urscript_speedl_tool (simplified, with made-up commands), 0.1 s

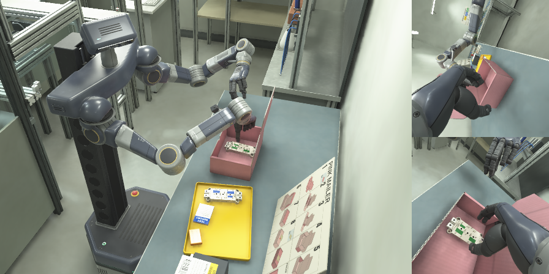R 144 996 1213, 1 100 1, 31 -1 95, 59, tips 15 10 124, 24 84 125, 6 83 125, -10 40 66, -22 40 58. L 154 951 1414, 24 84 -49, 57 29 77, 52, tips 15 -13 124, 24 -80 125, 6 -80 125, -10 -40 66, -22 -39 60. Base. Camera 1954, 0 64 77, 100 0 0

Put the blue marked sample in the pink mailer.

right: speedl(in_tool([0.016, -0.231, -0.025, 0.00, 0.00, 0.00]), a=5)
right: rq_move(99)
right: set_thumb([0.000, 0.000, 0.000])
right: set_index([0.000, 0.000, 0.000])
right: set_middle([0.000, 0.000, 0.000])
right: set_ring([0.000, 0.000, 0.000])
right: set_little([0.000, 0.000, 0.000])
left: speedl(in_tool([0.000, 0.000, 0.000, 0.00, 0.00, 0.00]), a=5)
left: rq_move(116)
left: set_thumb([0.000, 0.000, 0.000])
left: set_index([0.000, 0.000, 0.000])
left: set_middle([0.000, 0.000, 0.000])
left: set_ring([0.000, 0.000, 0.000])
left: set_little([0.000, 0.000, 0.000])
set_base([0.000, 0.000, 0.00])
